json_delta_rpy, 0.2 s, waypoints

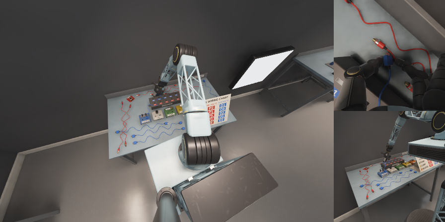R 860 -57 877, 32 20 -93, 53 -85 0, 30, tips 0 -28 175, 30 125 157, 0 25 178, -30 123 158. Camera 4 176 1894, 49 -21 -85, -40 -92 0

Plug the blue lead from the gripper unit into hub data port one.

{"arm": {"position": {"x": -0.3, "y": 0.1, "z": 0.2}, "grip": 0.15, "thumb": {"thumb_x": 0.0, "thumb_y": 4.0, "thumb_z": 1.0}, "index": {"index_x": 0.0, "index_y": 0.3, "index_z": 0.2}, "middle": {"middle_x": 0.0, "middle_y": -5.0, "middle_z": 0.0}, "ring": {"ring_x": 0.0, "ring_y": 1.9, "ring_z": -1.2}}}
